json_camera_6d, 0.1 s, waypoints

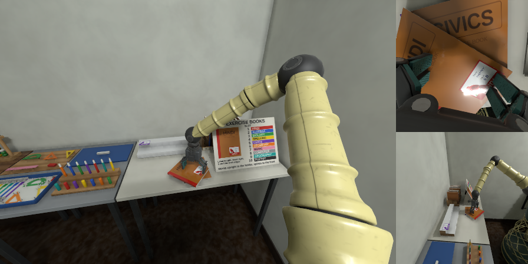R -23 219 834, 0 88 47, 95 14 -26, 112. Base. Head -29 28. Camera 607, 0 -88 -47
{"arm": {"position": [-0.023, 0.219, 0.834], "rotation": [0.297, -0.450, 0.842, 0.955, 0.138, -0.263], "gripper": 0.112}, "base": [0.000, 0.000, 0.000], "head": [-0.505, 0.490]}

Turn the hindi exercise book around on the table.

{"arm": {"position": [-0.029, 0.223, 0.837], "rotation": [0.006, -0.471, 0.882, 1.000, 0.002, -0.006], "gripper": 0.112}, "base": [0.000, 0.000, 0.000], "head": [-0.497, 0.495]}
